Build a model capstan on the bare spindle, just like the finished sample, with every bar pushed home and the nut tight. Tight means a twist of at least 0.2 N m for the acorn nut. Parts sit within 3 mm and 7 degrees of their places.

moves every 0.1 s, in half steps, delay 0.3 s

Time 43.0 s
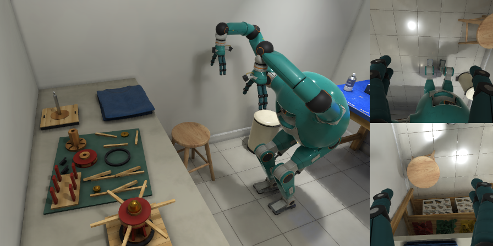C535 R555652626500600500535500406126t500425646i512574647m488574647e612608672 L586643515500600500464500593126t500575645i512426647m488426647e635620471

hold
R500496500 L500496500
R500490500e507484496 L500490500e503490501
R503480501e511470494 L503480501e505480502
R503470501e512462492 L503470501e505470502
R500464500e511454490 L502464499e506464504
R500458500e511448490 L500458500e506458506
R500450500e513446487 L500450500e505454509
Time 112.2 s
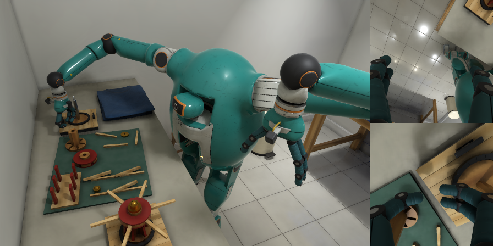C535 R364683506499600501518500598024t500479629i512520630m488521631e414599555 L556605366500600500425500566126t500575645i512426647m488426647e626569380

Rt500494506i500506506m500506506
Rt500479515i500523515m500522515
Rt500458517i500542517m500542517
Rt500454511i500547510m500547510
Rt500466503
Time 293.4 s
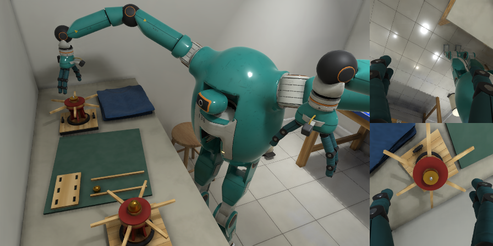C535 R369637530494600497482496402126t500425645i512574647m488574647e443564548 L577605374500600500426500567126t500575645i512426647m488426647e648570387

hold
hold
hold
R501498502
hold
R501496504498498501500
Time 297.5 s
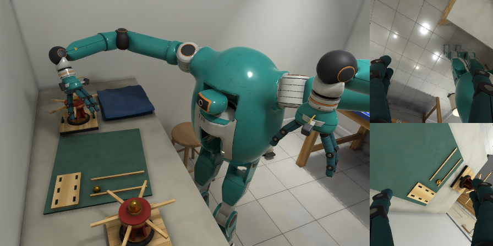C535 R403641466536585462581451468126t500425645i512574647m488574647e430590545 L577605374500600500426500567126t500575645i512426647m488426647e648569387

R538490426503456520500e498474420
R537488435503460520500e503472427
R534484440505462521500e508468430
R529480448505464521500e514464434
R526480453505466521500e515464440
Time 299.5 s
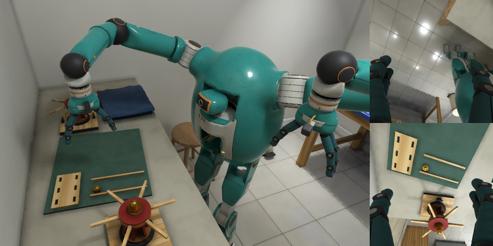C535 R426629421502600502582498557126t500425645i512574647m488574647e437567493 L577605374500600500426500567126t500575645i512426647m488426647e648570387

R486582484t500513500i500488500m500488500
R485600482t500512500i500488500m500488500
R489596485t500509500i500489500m500489500
R492598490t500507500i500489500m500489500
R496598493t500506500i500489500m500489500
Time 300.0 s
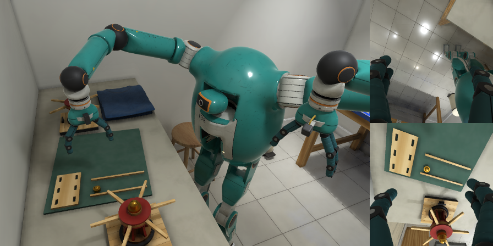C535 R424641419502600502582497557112t500435646i512564647m488564647e437572491 L577605374500600500426500567126t500575645i512426647m488426647e648570387

R497600497t500506500i500489500m500489500
R499600498t500506500i500489500m500489500
R499598498t500507500i500489500m500489500
R499592498t500508500i500489500m500488500
R500556500t500509500i500488500m500488500
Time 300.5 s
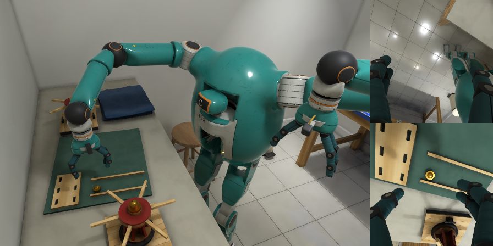C535 R422668417502600502582497557087t500445646i512549647m488549647e436586486 L577605374500600500426500567126t500575645i512426647m488426647e648570387

R500518500t500509500i500488500m500488500
Rt500509500i500489500m500490500
Rt500509500i500494500m500495500
Rt500512500i500496500m500496500
Rt500508500i500499500m500499500
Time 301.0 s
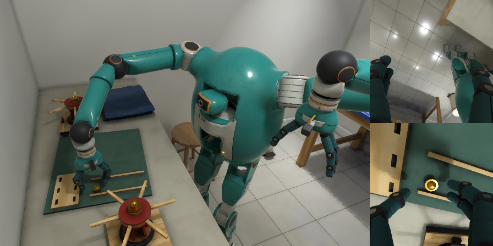C535 R422683416501600502582498557059t500457646i512533647m488532647e436597483 L577605374500600500426500567126t500575645i512426647m488426647e648570387

Rt500504499i500495499m500495499
Rt500501500i500499500m500499500
R500508500t500504499i500497499m500497499
R500524500502500499500t500511498i500493498m500493498
R500534500t500502500i500499500m500499500
R500530500t500500501i500503501m500502501
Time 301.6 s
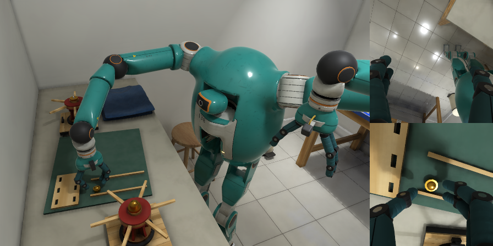C535 R422684416501600502582498557041t500468645i512526647m488526647e436597483 L577605374500600500426500567126t500575645i512426647m488426647e648570387

R500520500t500497501i500505501
hold
hold
hold
Rt500505500i500495500m500494500
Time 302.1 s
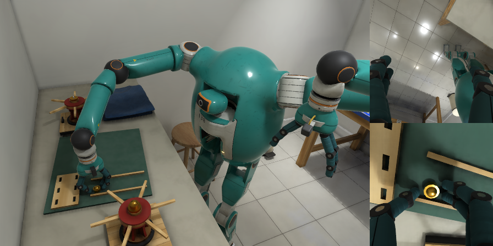C535 R422690416502600503582497557037t500472645i512526647m488525647e437602481 L577605374500600500426500567126t500575645i512426647m488426647e648570387

R500500500t500512500i500488500m500487500
Ri500488500
Rt500510500i500490500m500494500
Rt500499500
Rt500504498i500498499m500495498
Rt500509496i500495497m500490496
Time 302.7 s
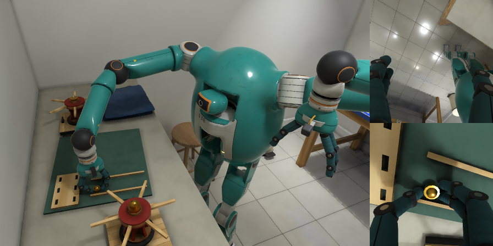C535 R422691416502600503582497557021t500480646i512519647m488518647e437602481 L577605374500600500426500567126t500575645i512426647m488426647e648570387

Rt500515494i500492496m500488495
Rm500488496
hold
hold
R500488500t500509497i500495499m500491497
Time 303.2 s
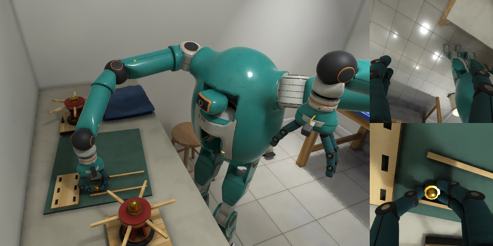C535 R422691416502600503582497557018t500481645i512516646m488516647e437602481 L577605374500600500426500567126t500575645i512426647m488426647e648570387

R500470500e497474503
R500432500
R501398502
R494382508500494500500t500510497i500494498
R491386518500488500500t500511496i500493497m500489496
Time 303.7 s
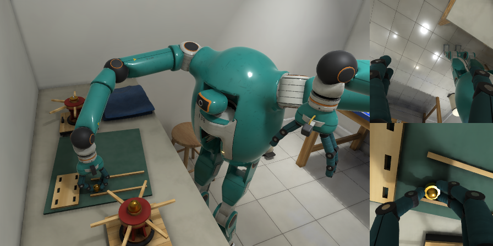C535 R422688416502600503582497557018t500481645i512516646m488517647e437599481 L577605374500600500426500567126t500575645i512426647m488426647e648570387

R483394537500474500500t500513495i500492497
R474406555500460500500m500488496
R463426576500446500500
R457450591499436498500
R452472601499430498500e485482594
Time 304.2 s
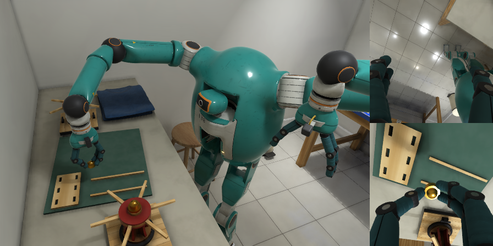C535 R420658421501600502576498565017t500481645i512515646m488517647e434582490 L577605374500600500426500567126t500575645i512426647m488426647e648570387

R449488606500426500500
R449496606500426500500
R450498608500424500500
R452500607500424500500
R451500605501426502500
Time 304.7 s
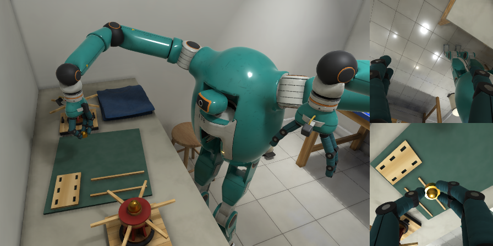C535 R408646446500600502525498597017t500482645i512515646m488517647e430575515 L577605374500600500426500567126t500575645i512426647m488426647e648570387

R449500606501424502500
R449500606500424500500
R449500606500426500500
R449500606501424502500e521494554
R449498606501424502500
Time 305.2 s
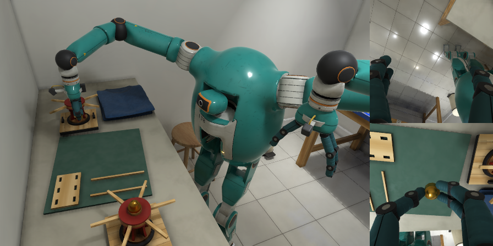C535 R394646475499600501455498589017t500482645i512515646m488517647e431577539 L577605374500600500426500567126t500575645i512426647m488426647e648570387

R449498606501424502500
R451504605503424501500
R451506605503424503500
R451514603503426503500
R456522593503432501500
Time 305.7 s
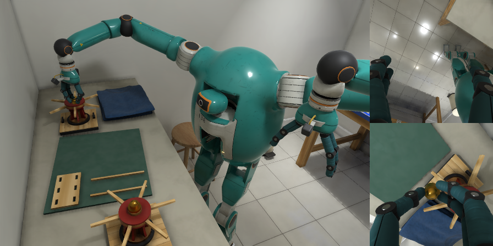C535 R380646505498600500408498538017t500482645i512515646m488517647e436577554 L577605374500600500426500567126t500575645i512426647m488426647e648570387

R473516556501458502500
R491504518
hold
hold
hold
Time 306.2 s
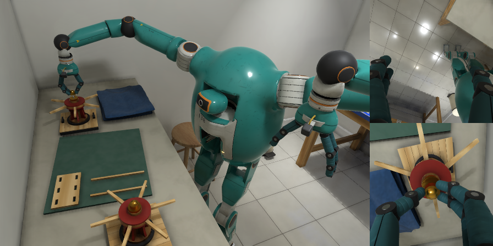C535 R368650529497600499402497479017t500482645i512515646m488517647e438579559 L577605374500600500426500567126t500575645i512426647m488426647e648570387

hold
hold
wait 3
R501508497498498494500
R503514497497498491500
R503514497498500494500
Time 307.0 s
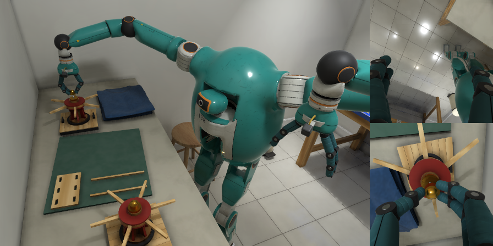C535 R368649529496600500402496478017t500482645i512515646m488517647e438579559 L577605374500600500426500567126t500575645i512426647m488426647e648570387

R502510499
R501508502
R500508500
hold
R500502500
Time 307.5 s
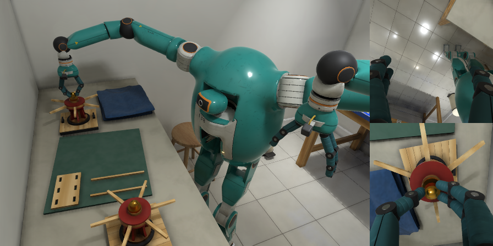C535 R369652529500600498402500478017t500482645i512515646m488517647e437580557 L577605374500600500426500567126t500575645i512426647m488426647e648570387

hold
hold
R500502500
R500504500500508500500
R500504500500546500500
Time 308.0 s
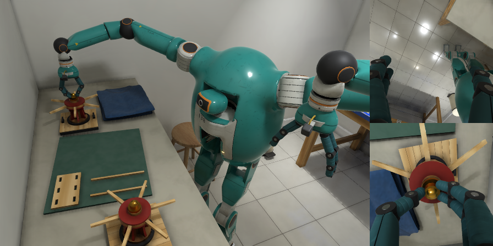C535 R369653529500600498402500478017t500482645i512515646m488517647e437581557 L577605374500600500426500567126t500575645i512426647m488426647e648570387

R499504498500586500500
R498502501499606498500
R498502501499610498500e498492494
R498504501502610499500
R498502501500608500500
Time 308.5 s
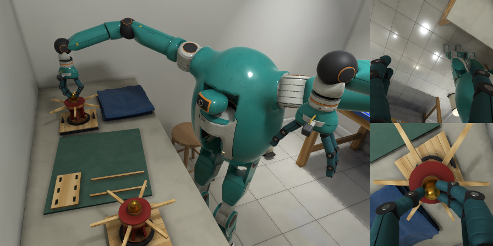C535 R369654529499600498402499521017t500482645i512515646m488517647e437581557 L577605374500600500426500567126t500575645i512426647m488426647e648570387

R499502503500608500500
R499504503500610500500
R499502503500610500500
R499502504499610498500
R499504504499610498500
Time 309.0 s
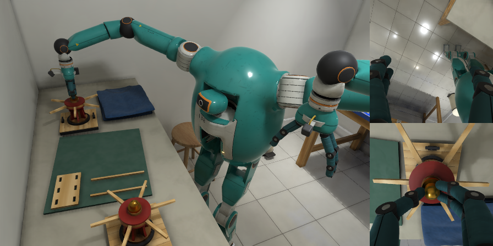C535 R368654529498600500469499595017t500482645i512515646m488517647e437580557 L577605374500600500426500567126t500575645i512426647m488426647e648570387

R501504504500610500500
R501502504500608500500
R501502504500602500500e496494493
R501504504502564499500
hold
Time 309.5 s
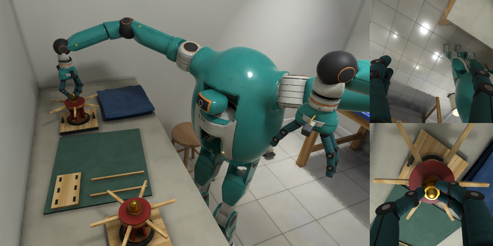C535 R368654529499600501566500575017t500481645i512515646m488516647e436580556 L577605374500600500426500567126t500575645i512426647m488426647e648570387

hold
R501502504500500500500
hold
R501502502500506500500
R501502502500544500500i500495498m500488496
R503504501500584500500
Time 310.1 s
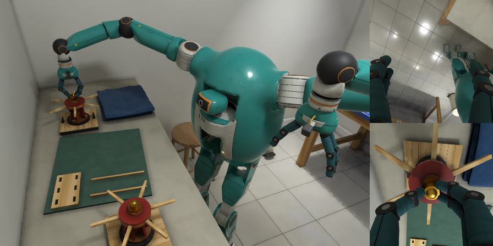C535 R368654529499600502590500544017t500481645i512514646m488516647e436579555 L577605374500600500426500567126t500575645i512426647m488426647e648570387

R503504501499602498500
R503502501499608498500
R503502501502606499500
R502504499502606499500
R502504499500608500500
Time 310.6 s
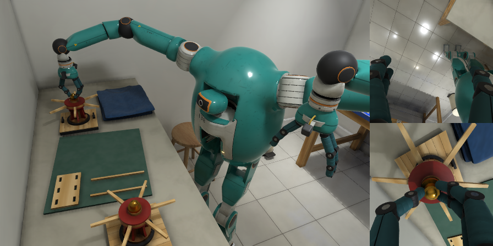C535 R368654530501600501599499483017t500481645i512515646m488516647e436579555 L577605374500600500426500567126t500575645i512426647m488426647e648570387

R502502499500608500500e501492497
R502504499499606498500
R502504499499606498500
R502502499500606500500
R502504499500608500500
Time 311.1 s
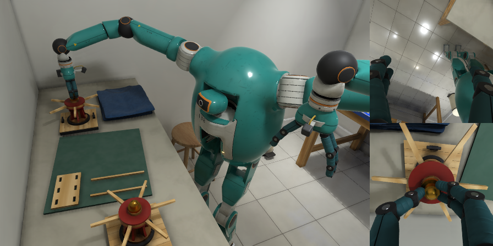C535 R369654529502600500537500407017t500481645i512515646m488516647e436579554 L577605374500600500426500567126t500575645i512426647m488426647e648570387

R501504497499608498500
R501502497499600498500
R502504499502562499500
hold
hold
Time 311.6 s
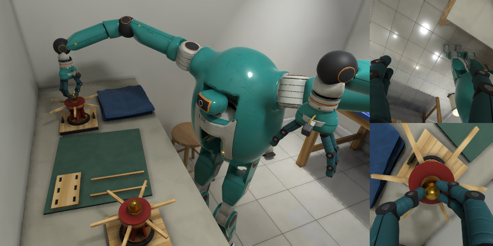C535 R369654529501600498441499419017t500482645i512515646m488516647e436578555 L577605374500600500426500567126t500575645i512426647m488426647e648570387

R502502499499500498500
hold
hold
R502504499t500510497i500496499m500490497
Rt500503499i500499500m500497499
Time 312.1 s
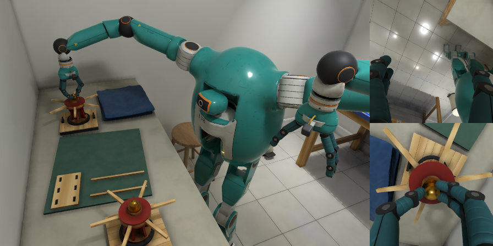C535 R369654529501600499427500431017t500482645i512515646m488517647e436578555 L577605374500600500426500567126t500575645i512426647m488426647e648570387

Rt500499500i500501500m500501500
Rt500498500i500502500m500502500
Rt500497500i500503500m500503500
R500500500t500496500i500504500m500504500
Rt500493500i500508500m500508499
Rt500495500
Rm500504499
Ri500503500m500501500
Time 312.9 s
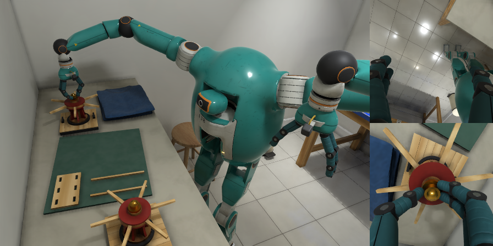C535 R369655529502600499428500431024t500478645i512518646m488520647e436578555 L577605374500600500426500567126t500575645i512426647m488426647e648570387

R500500500501492502500t500499500
R498500501499456503500
R499498503498416505500e501494504
R499500503499398504500
R498498501499394503500
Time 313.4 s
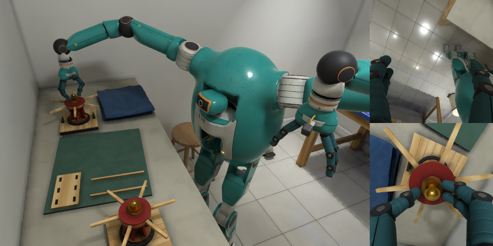C535 R369654529501600499429500429035t500473645i512525646m488526646e436578555 L577605374500600500426500567126t500575645i512426647m488426647e648570387

R498500501500394500500
R498500501500392500500
R500502500500392500500
R500502500500394500500
R499500498500394500500
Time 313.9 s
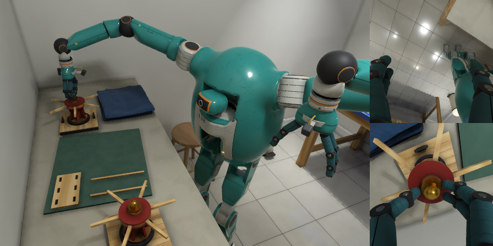C535 R368654529500600498513498401036t500473645i512526646m488526646e437578555 L577605374500600500426500567126t500575645i512426647m488426647e648570387

R499500498501394502500
R499500498501392502500
R499500498500394500500e497496492
R499500498500394500500
R499500498500394500500
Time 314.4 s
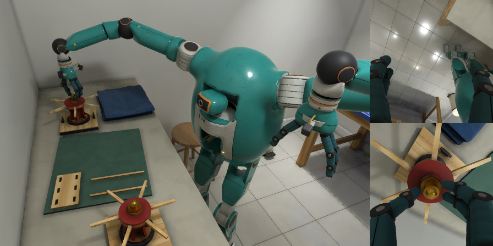C535 R368654529502600499591498458036t500473645i512526646m488526646e436580555 L577605374500600500426500567126t500575645i512426647m488426647e648570387

R501502502500394500500
R500500500500394500500
R500498500501394502500
R502500499500394500500
R502500499500394500500
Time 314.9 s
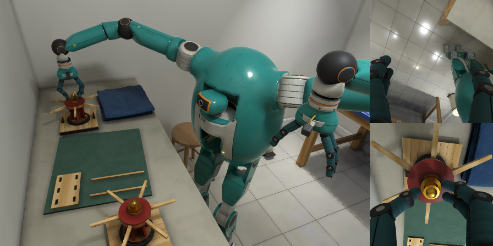C535 R368654529502600501583497555036t500473645i512526646m488526646e435580554 L577605374500600500426500567126t500575645i512426647m488426647e648570387

R502500499500394500500
R500500500498394501500
R500500500500394500500e503492501
R501500502500392500500
R502500499500394500500
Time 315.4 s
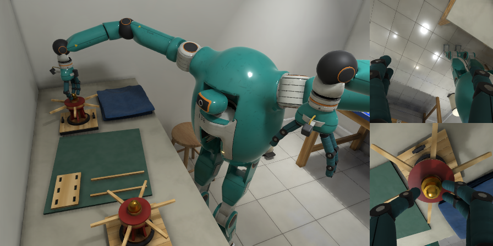C535 R369654529500600503497497600036t500473645i512526646m488526646e436580556 L577605374500600500426500567126t500575645i512426647m488426647e648570387

R501502502500394500500
R501500502500394500500
R500500500500394500500
R500500500500400500500
R500500500500438500500
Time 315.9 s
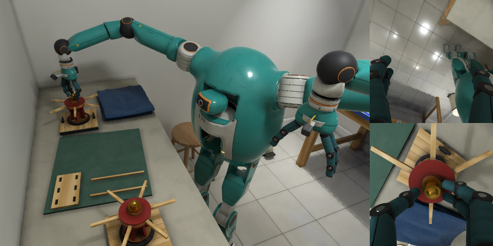C535 R369654529498600501414498550036t500473645i512526646m488526646e437580557 L577605374500600500426500567126t500575645i512426647m488426647e648570387

hold
hold
R500500500500500500500
hold
Rt500504500i500497500m500496500
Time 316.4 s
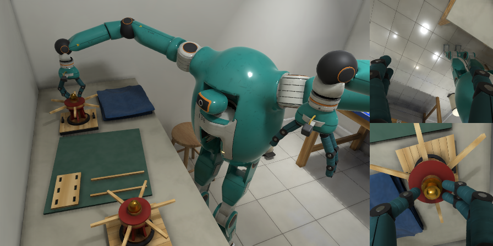C535 R369654529498600500401498485036t500473645i512526646m488526646e437580558 L577605374500600500426500567126t500575645i512426647m488426647e648570387

R500498500t500512500i500489500m500489500
Rm500489500
R501498502t500507500i500493500m500493500
R501498502498508501500t500502498i500500499m500499499
R500500500500544500500t500507497i500496498m500496498
R500500500500584500500t500512495i500493497m500492497
R499500498500602500500t500511496m500492497
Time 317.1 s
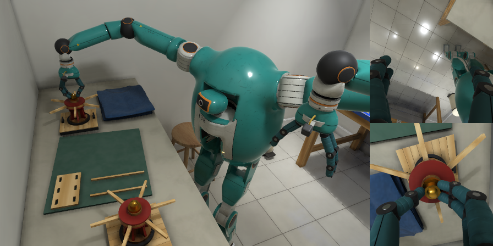C535 R369654529498600500401498485020t500481646i512518647m488518647e437580558 L577605374500600500426500567126t500575645i512426647m488426647e648570387

R497500499500606500500t500511496i500492498m500490497
R497500499500606500500t500511496e497496492
R498500501500606500500
R498500501500608500500
R498500501500606500500
